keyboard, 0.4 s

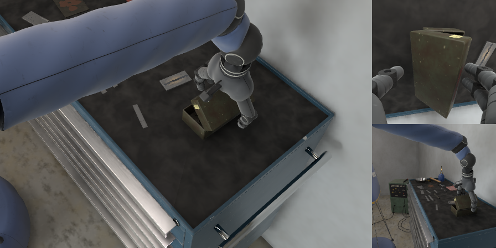R 129 738 603, 3 96 28, -64 -20 74, 112, tips 0 -68 177, 15 66 178, -15 66 178. Camera 826, 4 81 58, 100 -5 0

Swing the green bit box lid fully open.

> d18 r10 s20 k5 l5
